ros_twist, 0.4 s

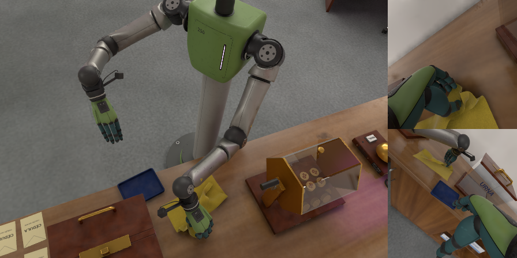R 569 -130 170, 1 0 -100, 39 92 0, 96, tips 15 -12 123, 21 106 124, 4 106 125, -13 107 122, -28 104 102. L 655 339 16, -2 -4 -100, -24 -97 4, 27, tips 15 -25 125, 21 -67 126, 4 -68 125, -13 -68 122, -27 -70 109. Camera 928 447 1094, -49 -29 -82, -59 81 6

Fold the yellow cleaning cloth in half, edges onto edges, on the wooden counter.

right_twist: {linear: {x: 0.000, y: 0.000, z: 0.000}, angular: {x: 0.00, y: 0.00, z: 0.00}}
right_gripper: {position: 0.096}
right_thumb: {thumb_x: 0.000, thumb_y: 0.000, thumb_z: 0.000}
right_index: {index_x: 0.000, index_y: 0.000, index_z: 0.000}
right_middle: {middle_x: 0.000, middle_y: 0.000, middle_z: 0.000}
right_ring: {ring_x: 0.000, ring_y: 0.000, ring_z: 0.000}
right_little: {little_x: 0.000, little_y: 0.000, little_z: 0.000}
left_twist: {linear: {x: 0.001, y: -0.002, z: -0.003}, angular: {x: 0.12, y: -0.03, z: 0.00}}
left_gripper: {position: 0.027}
left_thumb: {thumb_x: -0.001, thumb_y: -0.002, thumb_z: 0.000}
left_index: {index_x: 0.000, index_y: 0.000, index_z: 0.000}
left_middle: {middle_x: 0.000, middle_y: 0.000, middle_z: 0.000}
left_ring: {ring_x: 0.000, ring_y: 0.000, ring_z: 0.000}
left_little: {little_x: 0.000, little_y: 0.000, little_z: 0.000}
